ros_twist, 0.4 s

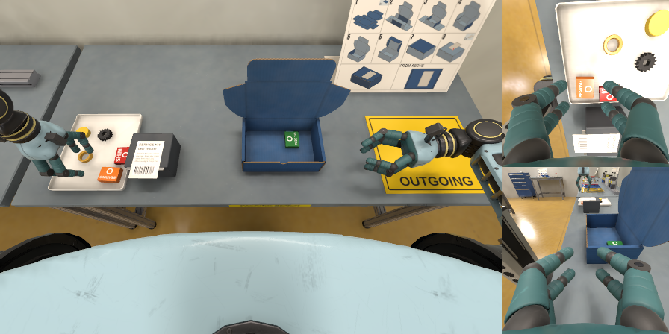R 357 -301 940, 0 94 -34, 100 0 0, 32, tips 19 -24 131, 19 24 131, -19 24 131, -19 -24 131. L 347 449 928, 0 0 -100, 100 -5 0, 49, tips 18 33 131, 19 -33 131, -19 -33 131, -19 33 131. Base. Head 0 66. Camera 111 0 1418, 41 0 -91, 0 -100 0

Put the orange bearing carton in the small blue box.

right_twist: {linear: {x: 0.000, y: 0.000, z: 0.000}, angular: {x: 0.00, y: 0.00, z: 0.00}}
right_gripper: {position: 0.031}
right_thumb: {thumb_x: 0.000, thumb_y: 0.000, thumb_z: 0.000}
right_index: {index_x: 0.000, index_y: 0.000, index_z: 0.000}
right_middle: {middle_x: 0.000, middle_y: 0.000, middle_z: 0.000}
right_ring: {ring_x: 0.000, ring_y: 0.000, ring_z: 0.000}
left_twist: {linear: {x: -0.004, y: -0.031, z: -0.018}, angular: {x: 0.00, y: 0.00, z: 1.27}}
left_gripper: {position: 0.061}
left_thumb: {thumb_x: 0.000, thumb_y: 0.013, thumb_z: 0.000}
left_index: {index_x: 0.000, index_y: -0.014, index_z: 0.000}
left_middle: {middle_x: 0.000, middle_y: -0.013, middle_z: 0.001}
left_ring: {ring_x: 0.000, ring_y: 0.014, ring_z: 0.000}
cmd_vel: {linear: {x: 0.000, y: 0.000}, angular: {z: 0.000}}
head: {pan: 0.00, tilt: 0.00}
